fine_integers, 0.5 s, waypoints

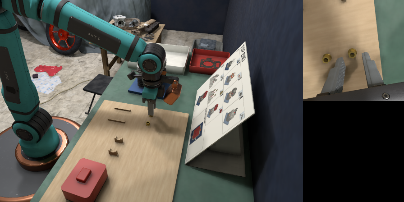R 616 -160 826, 0 0 -100, 32 95 0, 30. Camera 543 -861 1442, 8 77 -63, 100 -10 0
61587,-15972,82583,5161,30970,57,3039

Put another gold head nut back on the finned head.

61234,-15977,80616,5398,30958,-31,3039
